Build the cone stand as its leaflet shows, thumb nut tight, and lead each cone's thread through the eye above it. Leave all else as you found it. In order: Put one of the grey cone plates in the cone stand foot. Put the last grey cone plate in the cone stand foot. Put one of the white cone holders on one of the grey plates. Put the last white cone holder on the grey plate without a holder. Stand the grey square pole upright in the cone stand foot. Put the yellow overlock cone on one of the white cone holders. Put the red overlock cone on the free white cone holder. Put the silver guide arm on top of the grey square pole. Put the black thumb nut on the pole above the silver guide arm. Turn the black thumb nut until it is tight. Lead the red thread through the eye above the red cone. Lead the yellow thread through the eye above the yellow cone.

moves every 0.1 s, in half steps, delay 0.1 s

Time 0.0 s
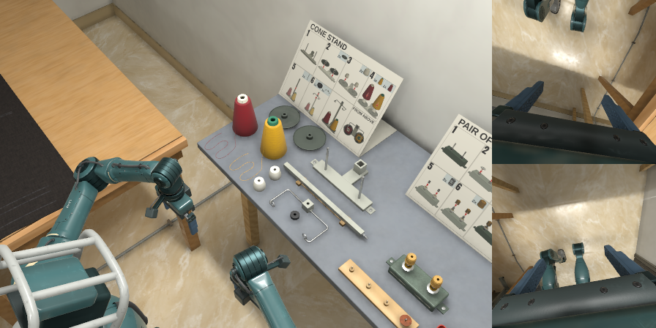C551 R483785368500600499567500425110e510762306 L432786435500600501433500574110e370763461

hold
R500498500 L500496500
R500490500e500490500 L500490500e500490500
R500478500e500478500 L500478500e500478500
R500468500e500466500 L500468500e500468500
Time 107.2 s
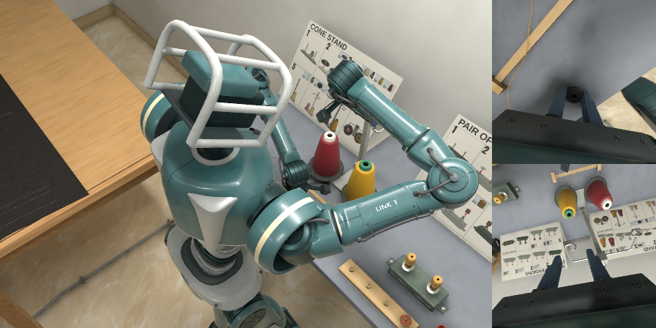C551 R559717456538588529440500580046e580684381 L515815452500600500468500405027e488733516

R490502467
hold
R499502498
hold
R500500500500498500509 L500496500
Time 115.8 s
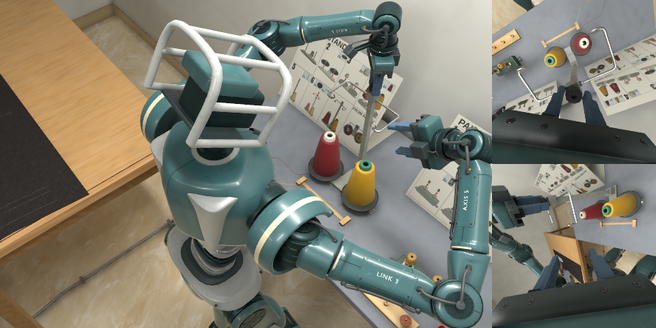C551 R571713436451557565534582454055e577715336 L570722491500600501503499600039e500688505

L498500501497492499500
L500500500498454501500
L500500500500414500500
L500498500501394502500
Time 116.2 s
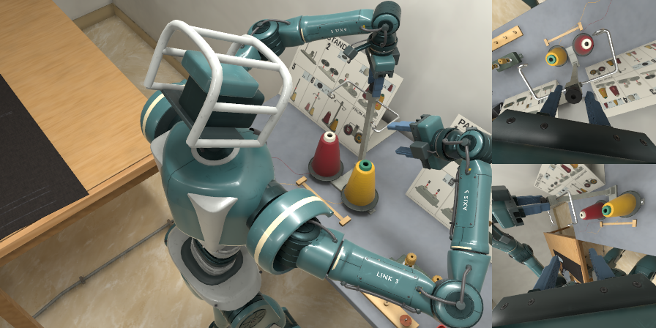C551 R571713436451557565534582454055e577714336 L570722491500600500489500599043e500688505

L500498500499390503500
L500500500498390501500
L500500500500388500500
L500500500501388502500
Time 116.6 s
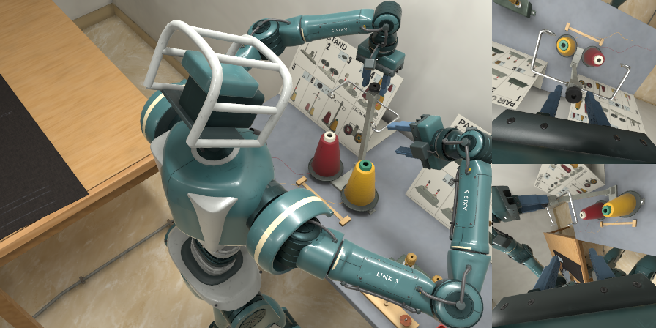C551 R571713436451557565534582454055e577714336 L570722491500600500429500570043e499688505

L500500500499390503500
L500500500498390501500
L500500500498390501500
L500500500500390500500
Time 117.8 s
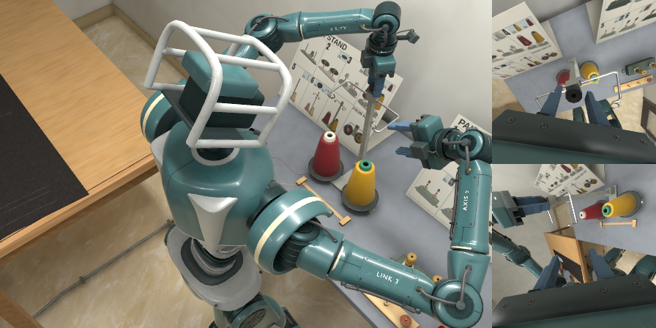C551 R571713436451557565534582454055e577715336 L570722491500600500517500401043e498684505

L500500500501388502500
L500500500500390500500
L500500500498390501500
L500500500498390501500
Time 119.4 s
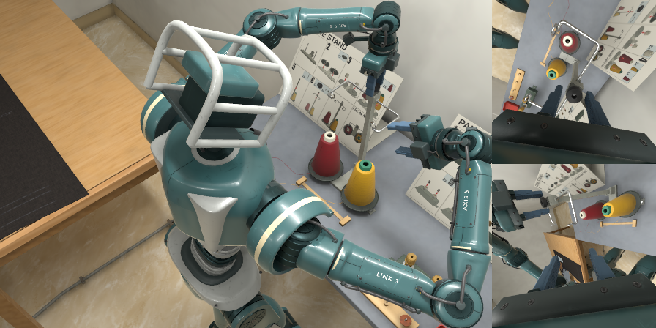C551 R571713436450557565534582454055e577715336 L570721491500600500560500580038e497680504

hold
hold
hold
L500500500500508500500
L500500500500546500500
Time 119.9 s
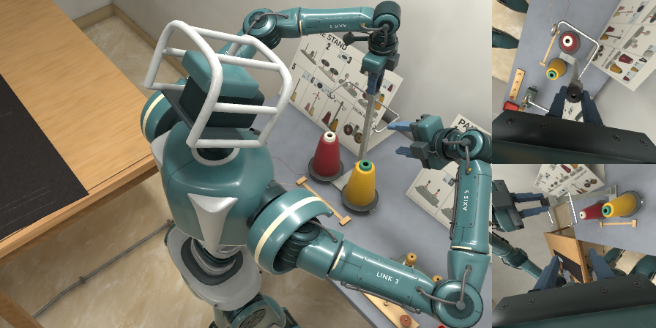C551 R571713436451557565534582454055e577715336 L570721491500600500560500580028e497680504

L500500500500586500500
L500500500500606500500
L502500499499610498500
L502500499499612498500
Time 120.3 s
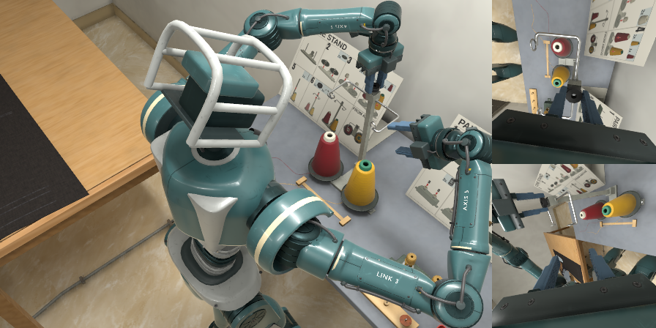C551 R571713436451557565534582454055e577715336 L570722491500600501587500549028e498681504

L499500498499612498500
L500500500499612498500
L500500500498610497500
L502500499498610497500
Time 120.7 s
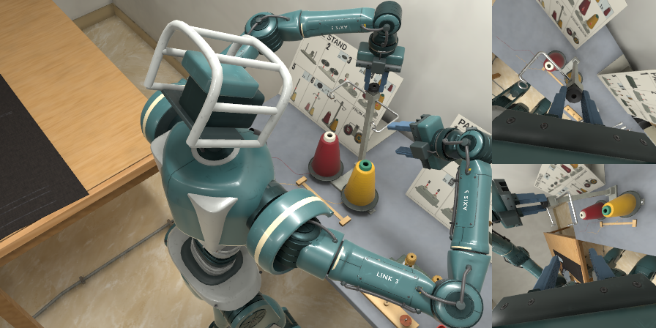C551 R571713436451557565534582454055e577715336 L569722491499600501592501461028e498683504

L502500499498612497500
L502500499498612497500
L502500499498610497500
L501500497498610497500
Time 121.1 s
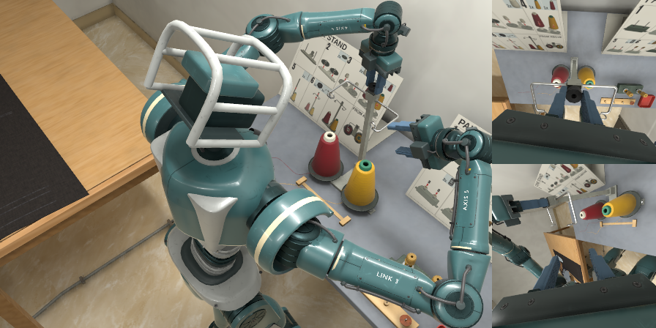C551 R571713436451557565534582454055e577715336 L569722491499600501535501406027e499684504

L501500497496612498500
L502500499496612498500
L501500497496612498500
L499500498497610499500
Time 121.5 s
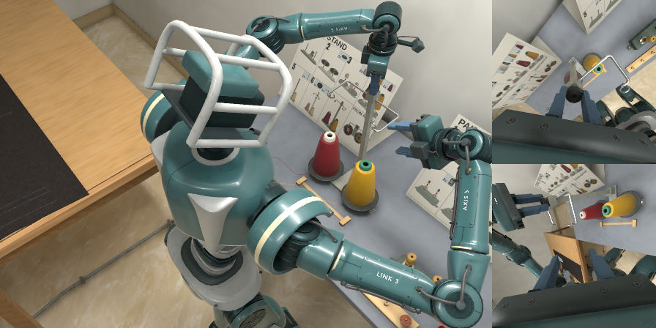C551 R571713436450557565534582454055e577715336 L570722491500600501456501410028e499685505

L499500498497610499500
L500500500497610499500
L500500500499612498500
L500500500500612500500
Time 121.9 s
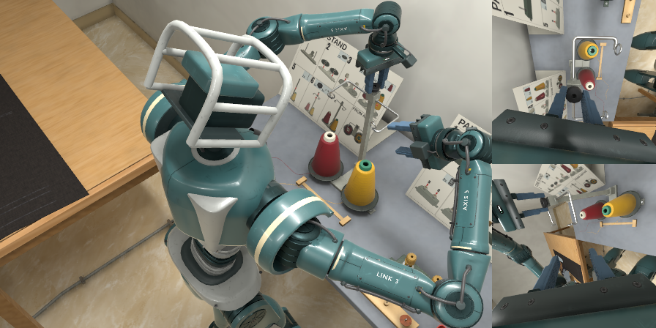C551 R571713436451557565534582454055e577715336 L570722491500600500405500469028e499686505

L500500500499612498500
L500500500499610498500
L500500500499610498500
L501500497499610498500
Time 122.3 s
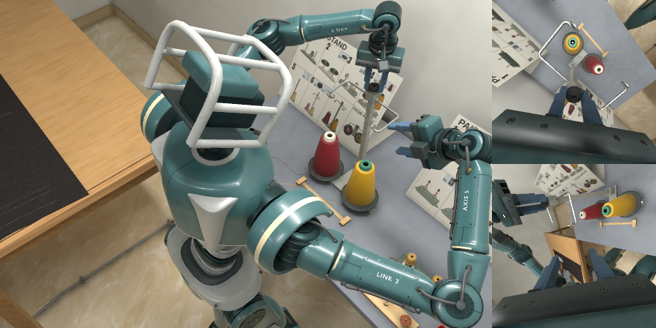C551 R571713436451557565534582454055e577715336 L569722491499600500412499547027e499687505

L501500497498612497500
L502500499498612497500
L502500499498604497500
L502500499498566497500
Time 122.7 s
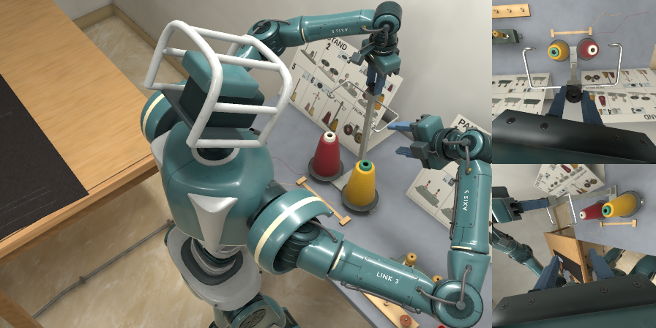C551 R571713436451557565534582454055e577715336 L569722491499600501474499596027e500688505

L501500497496526498500
hold
L501500497497500499500
L502500499497500499516
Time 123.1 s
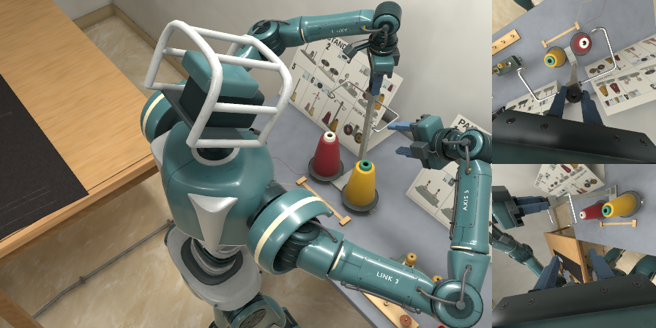C551 R571713436451557565534582454055e577715336 L570722491500600501503499600027e500688505

hold
hold
L498500501
L498500501500492500500
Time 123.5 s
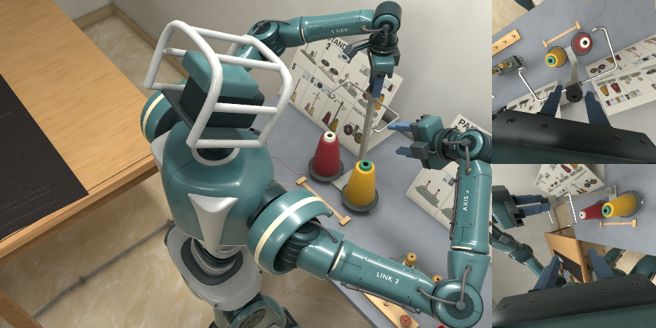C551 R571713436451557565534582454055e577715336 L570722491500600500503500600043e500688505

L500500500500454500500
L500500500498414501500
L500500500499394503500
L500500500499390503500
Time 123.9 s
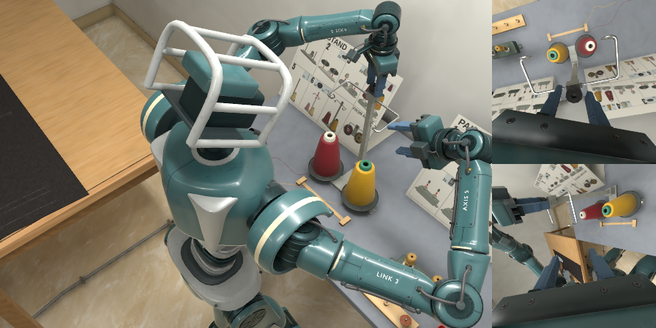C551 R571713436451557565534582454055e577715336 L570722491500600500472500596043e499688505

L500500500498390501500
L500500500500390500500
L500500500501388502500
L500500500499388503500
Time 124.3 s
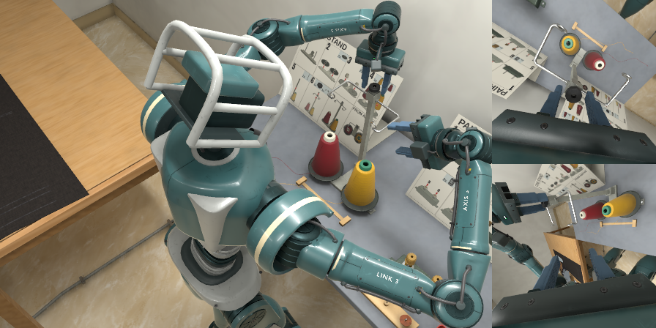C551 R571713436451557565534582454055e577715336 L570722491500600500411500546043e499688505

L500500500498390501500
L500500500498390501500
L500500500500390500500
L500500500501390502500e499490498
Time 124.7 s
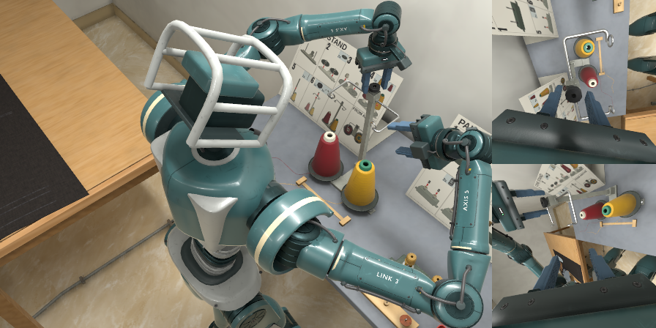C551 R571713436451557565534582454055e577715336 L570722491500600500405500468043e499687505

L500500500499390503500
L500500500498388501500
L500502500500388500500
L500500500500390500500
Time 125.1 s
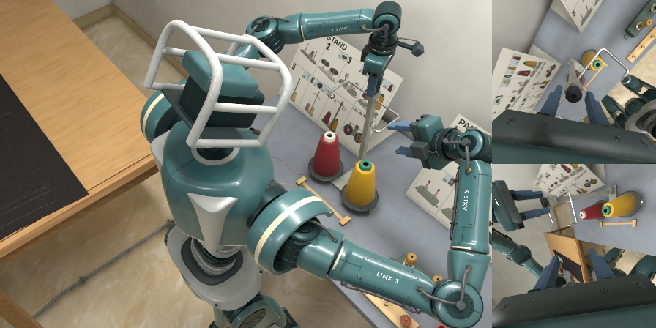C551 R571713436450557565534582454055e577714336 L570722491500600500458500409043e499685505

L500500500498390501500
L500500500499390503500
L500500500499388503500
L500500500499388503500
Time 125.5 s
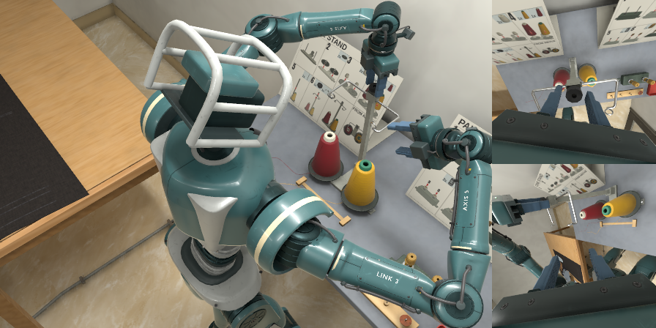C551 R571713436450557565534582454055e577714336 L570722491500600500536500407043e498684505

L500500500500390500500
L500500500500390500500
L500500500499390503500
L500500500499388503500
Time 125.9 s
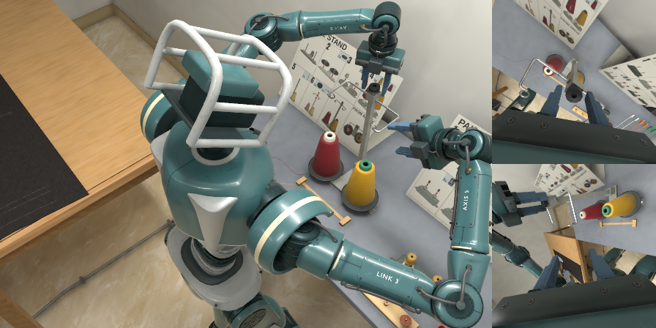C551 R571713436450557565534582454055e577714336 L570722491500600500588500453043e498683505

L500500500499390503500
L500500500498390501500
L500500500500390500500
L500500500501396502500
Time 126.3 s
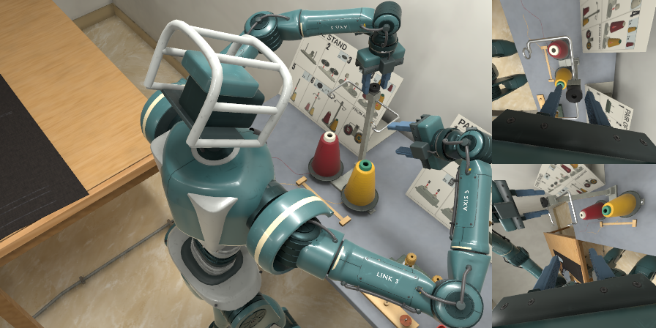C551 R571713436451557565534582454055e577714336 L570722491500600500591500540043e498682505

L500500500498434501500
L500500500498474501500
L498500501500496500500
hold
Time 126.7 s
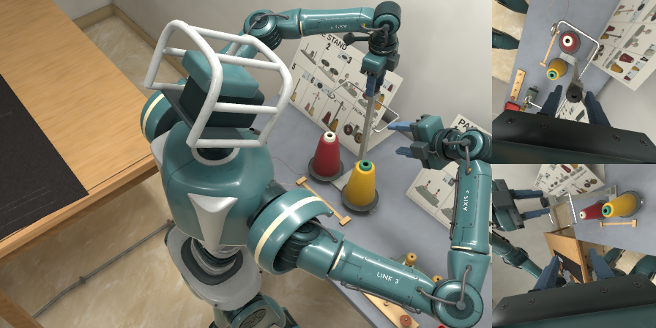C551 R571713436450557565534582454055e577714336 L570722491500600500561500580043e497681504

L500500500
L500500500500500500472
hold
hold
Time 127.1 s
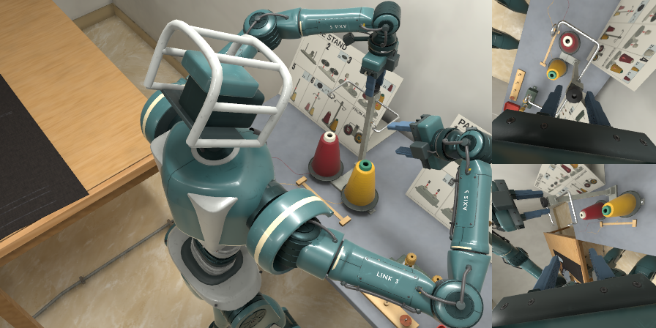C551 R571713436450557565534582454055e577714336 L570722491500600500561500579042e497681504

hold
hold
hold
L500500500500508500500
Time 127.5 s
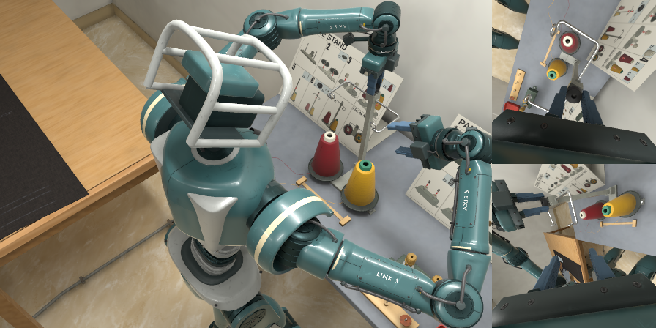C551 R571713436450557565534582454055e577714336 L570722491500600500561500579028e497681505

L500500500500546500500
L500500500502586499500
L502500499501606497500
L502500499499610498500
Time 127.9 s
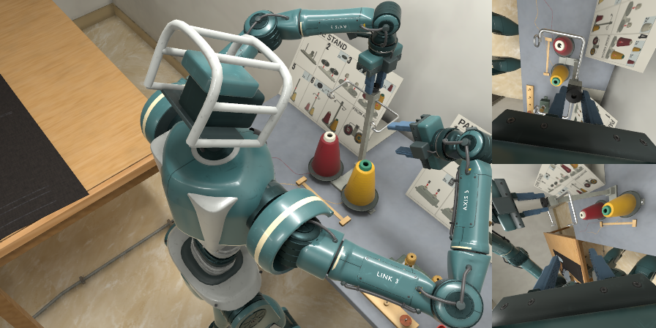C551 R571713436451557565534582454055e577714336 L569722491500600500588500548028e498681504

L500500500499610498500
L500500500501612497500
L502500499501612497500
L502500499498610497500
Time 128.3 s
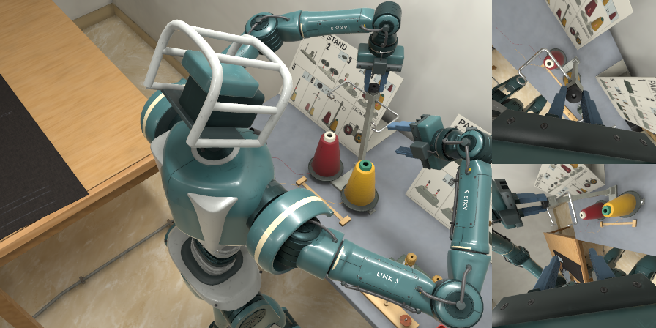C551 R571713436451557565534582454055e577714336 L569722491499600501595501470028e498683505

L502500499498610497500
L502500499498612497500
L502500499498612497500
L502500499498612497500
